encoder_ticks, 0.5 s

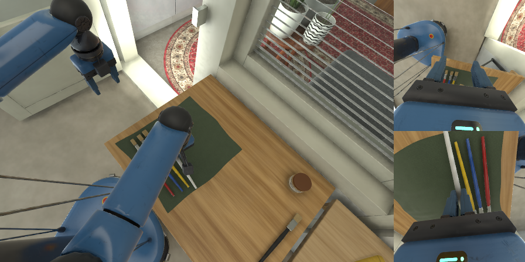R joints -28 6 75 0 -81 -55, 421 -35 62, 0 0 -100, -99 12 0, 12. L joints 8 -9 110 0 -101 -93, 375 259 160, 0 0 -100, 100 9 0, 60. Torso joints 842. Base. Camera 293 -200 679, 35 27 -90, 76 -65 9
1729,2121,2901,2047,1121,1422,12,2143,1944,3297,2047,902,988,60,842,0,0,2048

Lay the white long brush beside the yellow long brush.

1688,2167,2779,2050,1200,1384,9,2143,1944,3297,2047,902,988,60,841,0,0,2048
